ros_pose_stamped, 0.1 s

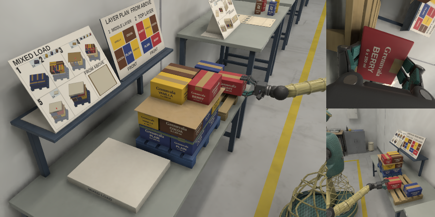R 761 -177 139, 97 24 -4, 4 1 100, 92. Base. Camera 65 1311 1040, 55 -61 -56, -74 -67 0
pose: {position: {x: 0.7615, y: -0.1775, z: 0.1391}, orientation: {x: 0.444, y: 0.567, z: 0.546, w: 0.428}}
gripper: {position: 0.0918}
base: {forward: 0.0000, left: 0.0000, turn_left: 0.000}

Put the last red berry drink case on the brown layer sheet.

pose: {position: {x: 0.7611, y: -0.1758, z: 0.1443}, orientation: {x: 0.436, y: 0.555, z: 0.558, w: 0.437}}
gripper: {position: 0.0675}
base: {forward: 0.0001, left: 0.0000, turn_left: 0.000}
